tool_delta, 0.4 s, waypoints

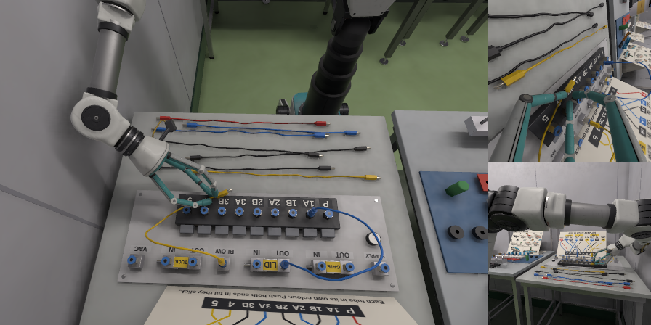R -90 605 201, 69 64 -32, 24 -63 -74, 12, tips 0 -12 199, 10 6 199, -11 6 199. Base. Camera 654, -1 90 43, 100 1 0

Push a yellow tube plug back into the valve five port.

R501498502501500505501t500499499i500500500m500500500 B500500500
